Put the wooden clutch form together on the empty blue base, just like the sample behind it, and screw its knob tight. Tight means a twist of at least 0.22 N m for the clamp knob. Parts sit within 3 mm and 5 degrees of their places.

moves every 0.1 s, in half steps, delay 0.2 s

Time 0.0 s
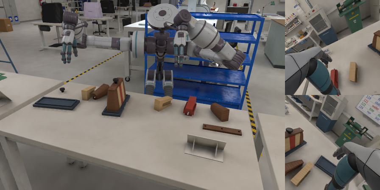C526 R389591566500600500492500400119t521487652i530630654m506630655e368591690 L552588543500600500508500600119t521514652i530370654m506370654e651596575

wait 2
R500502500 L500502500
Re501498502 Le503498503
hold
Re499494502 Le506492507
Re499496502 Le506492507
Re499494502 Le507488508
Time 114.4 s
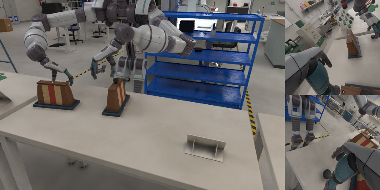C526 R360644577500600501600500510099t521497654i533615655m509618654e303554669 L449599506500600500594500535046t521487652i522397653m509446592e567573571

R500522502t500502498i500489500m501489500
R500510502t500505499i500489500m501489500
R500504500t500508500i501489500m500489500
Rt500510500i501489500m500489500
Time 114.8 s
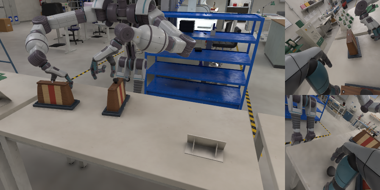C526 R360649577500600500600500509078t522504653i533602655m509604655e303556669 L449599506500600500594500535046t521487652i522397653m509446592e567573571

Rt500511500i500489500m500489500
Rt500511500i500489500m500489500
Rt500510500i500489500m500489500
Rt500511500i500489500m500489500
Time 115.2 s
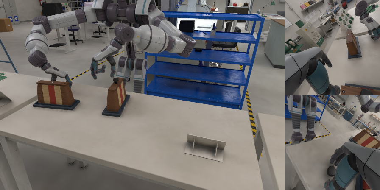C526 R360650577500600500600500509052t522517653i534588655m509590655e303556669 L449599506500600500594500535046t521487652i522397653m509446592e567573571

Rt500511500i500494500m500489500
Rt500511500i500494500m500495500
Rt500511500i500495500m500494500
Rt500504499i499496499m500497499
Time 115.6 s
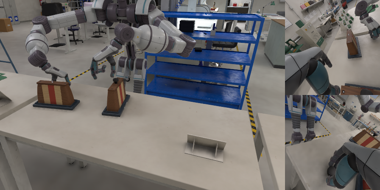C526 R360650577500600500600500509031t522528654i534579655m509579655e303556669 L449599506500600500594500535046t521487652i522397653m509446592e567573571

Rt501513496i498492497m499492496
R500500500t501519494i498490496m499490495
R498490500
R498476500t501521495i499489497m500490497
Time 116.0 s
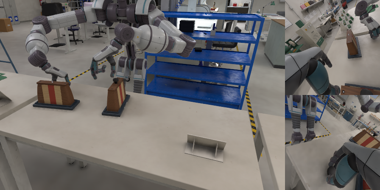C526 R360650577500600500600500509026t522530653i533576655m509576654e303556669 L449599506500600500594500535046t521487652i522397653m509446592e567573571

R498456500500498500500
R500442494500496500500e496474498
R503430476500488500500e503470476
R509428458500476500500e515474450
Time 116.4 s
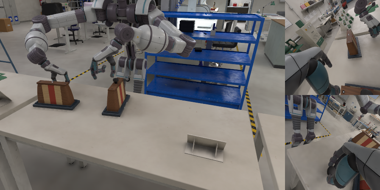C526 R360642577500600500599500511026t521530653i534576655m509576655e302553670 L449599506500600500594500535046t521487652i522397653m509446592e567573571

R513426436502464500500t502522494m499489495e532478417
R512426420502456500500t502525494i497488496m499488495e546478393
R516428410502450500500t503528492i497486495m499486494e559476381
R516432410500448502500t503529492e567474378
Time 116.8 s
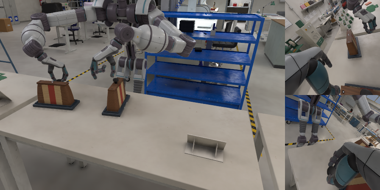C526 R362627565501600499594500533025t521530653i534576655m509576655e308548655 L449599506500600500594500535046t521487652i522397653m509446592e567572571

R514430410500448502500e577470380
R512428410500448502500e585466384
R516436410500450502500e593468386
R518444412500452504500e598470394
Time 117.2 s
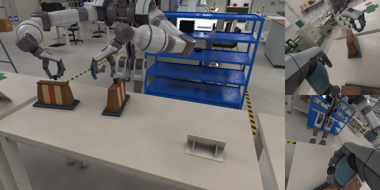C526 R364612547501600500577499564025t522530653i534576655m509576655e322543632 L449599506500600500594500535046t521487652i522397653m509446592e567572571

R516466428500462504500e586480416
R511482448500472504500
R503504474500484504500
R500516490
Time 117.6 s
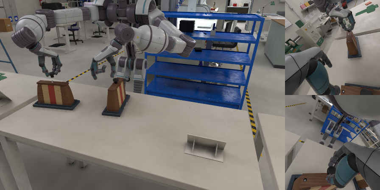C526 R367604532501600500556499583025t522531653i534576655m509576655e339539615 L449599506500600500594500535046t521487652i522397653m509446592e567573571

R498518498t502526493i498487496m499487495
R500510500t502520495i498489497m499490496
hold
hold
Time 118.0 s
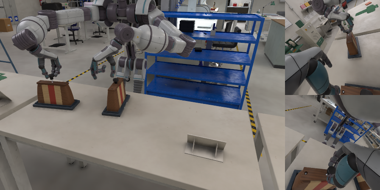C526 R367607531500600500554500584025t522530653i534576655m509576655e342540613 L449599506500600500594500535046t521487652i522397653m509446592e567573571

hold
hold
hold
R500504500
R500508502
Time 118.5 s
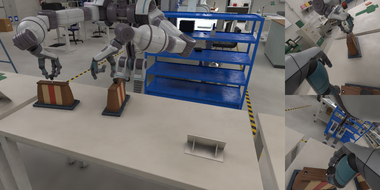C526 R367607531500600500554500584025t522530653i534576655m509576655e342540613 L449599506500600500594500535046t521487652i522397653m509446592e567573571

R502510502
R502510500
R500512500
R500514500
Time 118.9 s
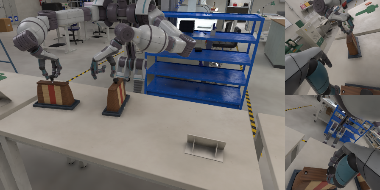C526 R367609531500600500554500584025t522530653i534576655m509576655e342541613 L449599506500600500594500535046t521487652i522397653m509446592e567573571

R500512500
R500510500
R500500500t502524494i498488496m499488495
Rt502525493
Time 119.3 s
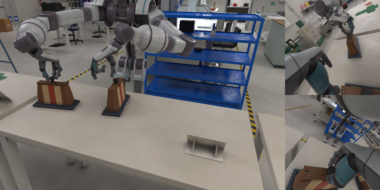C526 R367611531500600500554500584025t522530653i534575655m509576655e342542613 L449599506500600500594500535046t521487652i522397653m509446592e567573571

hold
Rm500489495
hold
hold
R500502498500512500500t501521495i498490496m500491496
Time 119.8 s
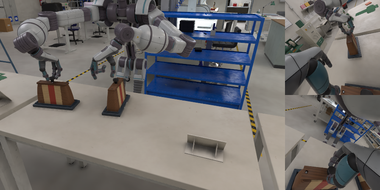C526 R367611531500600500554500584025t522530653i534575655m509576654e342542613 L449599506500600500594500535046t521487652i522397653m509446592e567573571

R498502496500526500500
R498502498498548500500
R498502498498570498500t502523494i498488496m499488495e449508543
R496504500498592498500t502526493i498487496m499487495e427506566
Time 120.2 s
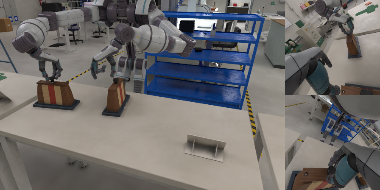C526 R367611531499600500564500577025t521530653i534576655m509576654e341543614 L449599506500600500594500535046t521487652i522397653m509446592e567573571

R496504498498606498500t503529492i498485495m499486494e414506586
R496502500498614498500e406504600
R496502500498614498500e410498606
R496502502498608498500e422488602
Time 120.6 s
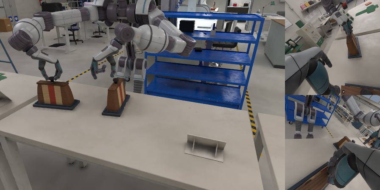C526 R368611531498600501599501513025t521531653i535575655m509576654e324544630 L449599506500600500594500535046t521487652i522397653m509446592e567573571

R496502504496598498500e438478591
R496502504496588498500e452470575
R498502504496576498500e465464557
R498504502498568498500e477456541
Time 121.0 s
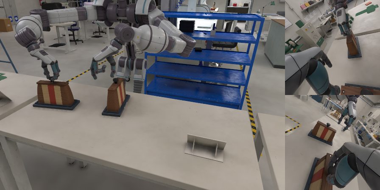C526 R367611530499600501584502446024t521531653i535575655m509576654e312539647 L449599506499600500594501535046t521487652i522397653m509446592e567572571

R498502502498564498500e487440526
R498502502498560500500e492438518
R500502504498558500500
R500504504500556500500e496478508
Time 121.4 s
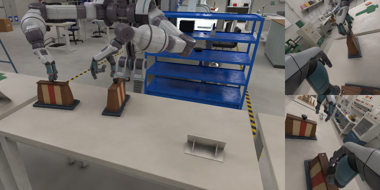C526 R367611530500600500551500414024t521531653i535575655m509576654e309528652 L449599506500600500594500535046t521487652i522397653m509446592e567573571

R498504504500556500500e498500504
R498504504500560502500e500506498
R498504504500564502500t505528492i496486495e506504490
R500504502500568502500e510504480
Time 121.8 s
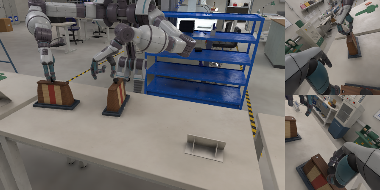C526 R367611531501600500513500401024t521531653i535575655m509576654e308526653 L449599506500600500594500535046t521487652i522397653m509446592e567573571

R500504502500574502500e517504468
R502504502500588502500e529504447
R502504502502600502500e544502429
R502504500502610502500e558506413
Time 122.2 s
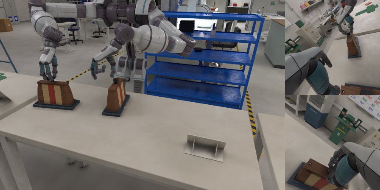C526 R367611531501600500461500408024t521531653i534575655m509576654e311527647 L449599506500600500594500535046t521487652i522397653m509446592e567573571

R504502500502614502500e568508404
R504504500502616504500e576516402
R504502500504616504500e578524408
R504502502504614502500e582516414
